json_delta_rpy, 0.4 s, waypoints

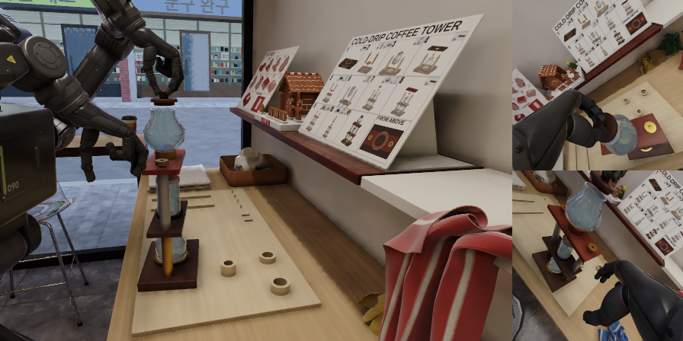R 364 -137 1094, 0 0 -100, 82 57 0, 65, tips 15 7 125, 23 87 126, 7 87 125, -10 40 66, -21 39 59. L 419 53 1242, 0 0 -100, -94 -34 0, 10, tips 16 -31 125, 24 -55 125, 6 -58 125, -10 -43 56, -22 -42 51. Base. Camera 642 -770 1281, 0 96 -27, 100 1 2

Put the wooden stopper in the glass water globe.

{"right": {"position": {"x": 0.0, "y": 0.1, "z": -0.1}, "thumb": {"thumb_x": 0.1, "thumb_y": -0.1, "thumb_z": 0.0}, "index": {"index_x": 0.0, "index_y": 0.2, "index_z": 0.0}, "middle": {"middle_x": 0.0, "middle_y": 0.1, "middle_z": 0.0}, "ring": {"ring_x": -0.1, "ring_y": 0.2, "ring_z": 0.0}, "little": {"little_x": -0.5, "little_y": 0.0, "little_z": 0.3}}, "left": {"position": {"x": -0.9, "y": 2.4, "z": 0.2}, "rotation": {"roll": -0.1, "pitch": 0.0, "yaw": 0.0}, "grip": 0.00, "thumb": {"thumb_x": -1.0, "thumb_y": -12.2, "thumb_z": -3.2}, "index": {"index_x": -0.4, "index_y": 2.0, "index_z": -0.8}, "middle": {"middle_x": -0.4, "middle_y": 9.8, "middle_z": -4.8}, "ring": {"ring_x": -0.1, "ring_y": -0.2, "ring_z": -0.3}, "little": {"little_x": 0.4, "little_y": 0.0, "little_z": 0.0}}}
